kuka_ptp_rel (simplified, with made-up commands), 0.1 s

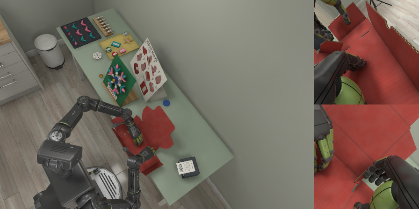R joints 34 17 -33 124 14 -101 32, 470 -89 927, 12 2 -99, 98 17 12, 50, tips 15 14 125, 21 79 125, 4 79 126, -12 80 122, -28 82 109. L joints 69 38 -77 91 101 -61 -47, 469 76 866, 1 -2 -100, 2 100 -2, 96, tips 16 9 123, 21 -105 125, 4 -107 125, -12 -107 122, -28 -103 103. Torso joints 397. Base. Camera 171 -390 2444, 34 33 -88, 82 -57 10

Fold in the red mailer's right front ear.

R: PTP_REL {A1 -0.45, A2 0.97, A3 0.88, A4 2.59, A5 0.13, A6 -0.93, A7 0.23}
R: GRIP(54.6)
L: GRIP(84.4)
